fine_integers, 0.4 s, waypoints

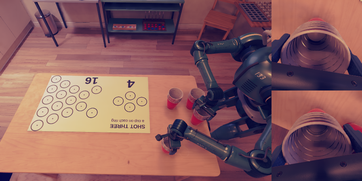R 320 120 120, 0 0 -100, 65 -76 0, 102. L 532 307 120, 0 0 -100, 1 -100 0, 102. Base. Camera 721 574 975, 1 -58 -81, -100 -3 1
32016,11973,11994,29436,10967,-38,10181,53155,30669,11982,-31378,-172,51,10207,0,0,0

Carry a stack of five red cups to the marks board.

32017,11954,10720,29446,10967,-34,10181,53128,30732,10687,-31415,2,0,10207,34,19,3
